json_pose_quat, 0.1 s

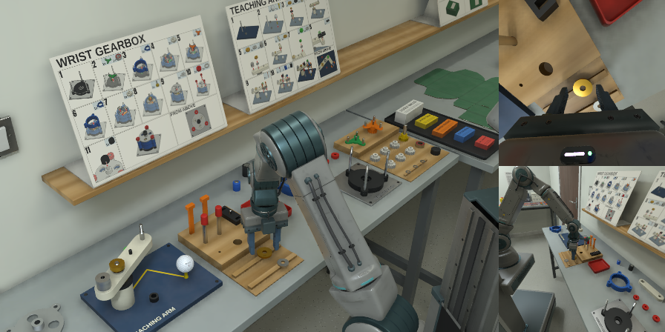R 159 -437 36, 0 0 -100, -100 -1 0, 54. Base. Camera 473 632 989, -21 -82 -54, -97 25 0
{"arm": {"position": [0.159, -0.437, 0.036], "rotation": [0.002, 0.712, -0.703, -0.002], "gripper": 0.054}, "base": [0.000, 0.000, 0.000]}

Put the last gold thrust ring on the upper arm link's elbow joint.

{"arm": {"position": [0.158, -0.437, 0.026], "rotation": [0.002, 0.711, -0.703, -0.002]}}
